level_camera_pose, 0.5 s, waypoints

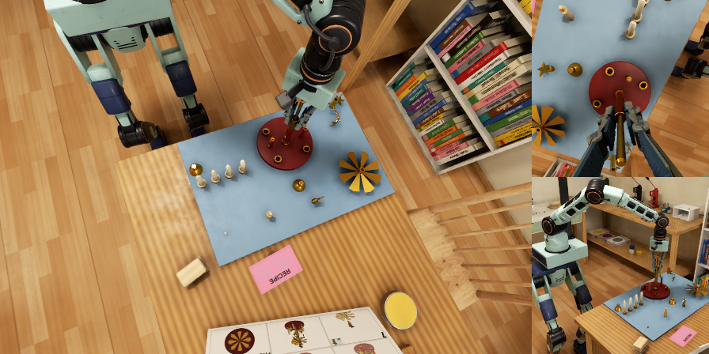R 128 540 306, 0 100 1, -87 -1 50, 17. Base. Camera 701, 10 96 28, 99 -10 0
R532635326500600501413499550017 B500500500

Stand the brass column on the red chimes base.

R532637326500600501413499550000
